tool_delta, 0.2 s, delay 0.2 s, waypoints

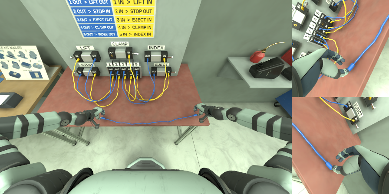R 366 676 348, 8 100 3, -23 -1 97, 21, tips 13 22 105, 20 56 106, 5 56 105, -8 33 55. L -312 677 320, -7 100 4, -30 2 -95, 21, tips 12 -22 104, 20 -56 105, 6 -56 105, -8 -34 55. Base. Head 0 54. Camera 1546, 0 81 58, 100 0 0

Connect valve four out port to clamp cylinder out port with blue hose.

R503498534500500500499t500499500i500500500m500501500r500500500 L506498531500500500499t500501500i500499500m500500500r500500500 B500500500
